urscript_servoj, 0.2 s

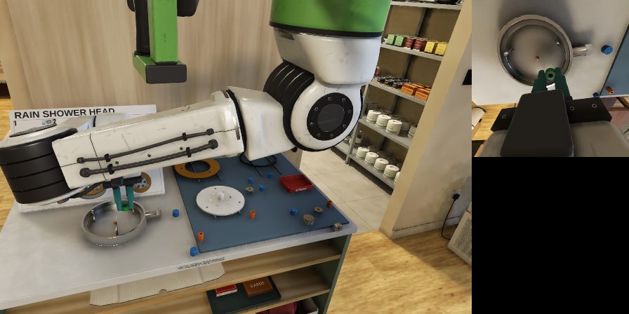R joints -80 77 104 92 -76 -77 -15, 728 235 934, 0 0 -100, 0 -100 0, 20. Torso joints 532. Base. Camera -5 287 1463, 78 -41 -47, -43 -90 7
servoj([-1.3959, 1.3473, 1.8175, 1.6098, -1.3350, -1.3382, -0.2675])
rq_move(201)
set_torso([0.532])
set_base([0.000, 0.000, 0.0000])

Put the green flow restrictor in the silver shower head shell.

servoj([-1.3767, 1.3131, 1.8180, 1.4897, -1.3241, -1.3075, -0.1764])
rq_move(212)
set_base([0.000, 0.000, -0.0002])
